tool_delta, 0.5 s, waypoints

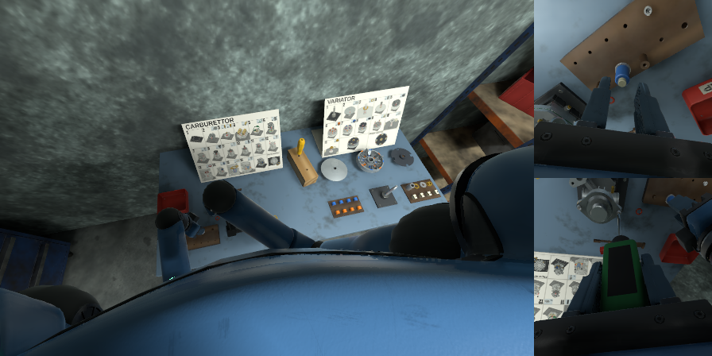R -147 653 241, -17 95 27, -85 0 -53, 46. L -286 849 205, 7 99 12, -84 0 54, 32. Base. Camera 930, 0 89 46, 100 0 0

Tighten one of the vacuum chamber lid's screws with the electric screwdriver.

R503500507500500500486 L500500500 B500500500
